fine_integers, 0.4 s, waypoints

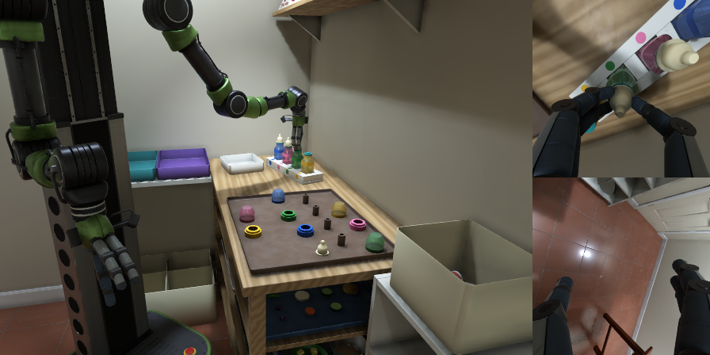R 471 -319 948, 66 -17 -73, 71 -18 68, 126, tips 0 -75 146, 12 74 147, -12 74 147. L 230 830 950, -1 -2 -100, -25 97 -2, 20, tips 0 20 145, 12 -17 147, -12 -17 147. Base. Camera 994 -642 1350, -51 80 -32, 84 54 0
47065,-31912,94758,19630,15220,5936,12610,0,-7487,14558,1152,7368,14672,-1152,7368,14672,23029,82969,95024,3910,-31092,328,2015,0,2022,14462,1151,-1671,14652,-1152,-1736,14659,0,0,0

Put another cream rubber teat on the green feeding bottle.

47067,-31910,94760,19629,15219,5937,12610,0,-7483,14560,1152,7360,14675,-1151,7360,14675,22984,82957,94753,3913,-31092,329,608,0,1207,14170,1152,-1013,14453,-1151,-1041,14456,4,-10,-5
